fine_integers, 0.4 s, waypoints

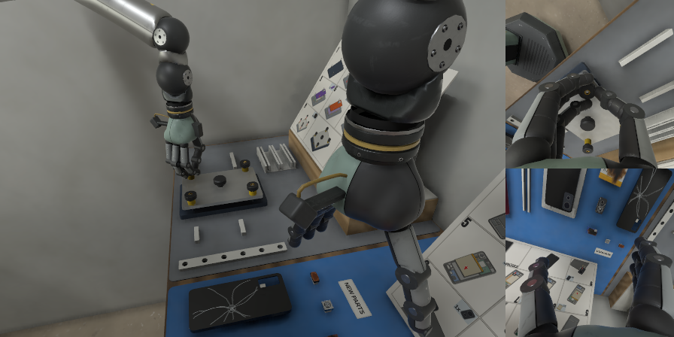R 399 -219 193, 0 0 -100, 0 100 0, 126, tips 0 -75 145, 23 74 147, 0 74 147, -23 74 147. L 414 296 65, -1 0 -100, 90 43 -1, 19, tips 0 15 144, 23 -4 142, 0 -21 148, -23 -2 142. Base. Camera 188 -349 464, 46 71 -53, 82 -57 -5
39859,-21947,19303,-2,-31390,-2,12610,0,-7534,14507,2303,7366,14673,0,7366,14673,-2303,7366,14673,41443,29636,6496,-16766,-26510,104,1885,0,1528,14422,2303,-353,14206,0,-2128,14786,-2303,-150,14221,0,0,0

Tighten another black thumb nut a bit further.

39816,-21948,19318,0,-31390,-13,12610,0,-7528,14510,2303,7360,14675,0,7360,14675,-2303,7360,14675,41394,29677,6715,-25018,-18845,39,401,0,-578,13532,2303,-141,14205,0,392,13870,-2303,-127,14222,-13,-1,1
